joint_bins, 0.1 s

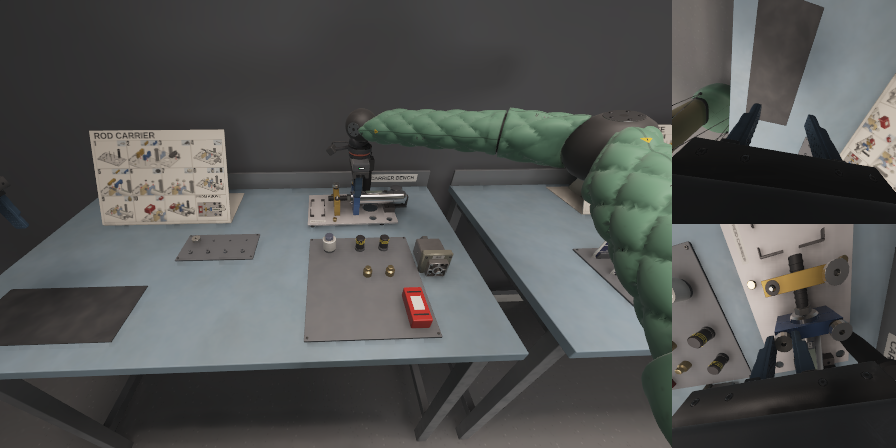R joints 97 28 -101 84 -83 83 -37, 883 -68 100, 0 0 -100, 100 5 0, 22. L joints 77 96 -65 117 97 -100 -65, 527 638 215, 0 0 -100, 100 6 0, 62. Torso joints 623. Base. Head 0 38. Camera 148 5 539, 79 0 -62, 0 -100 0

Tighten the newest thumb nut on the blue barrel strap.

128 128 127 128 129 127 169 0 128 128 128 128 128 128 128 143 128 128 128 128 128 128
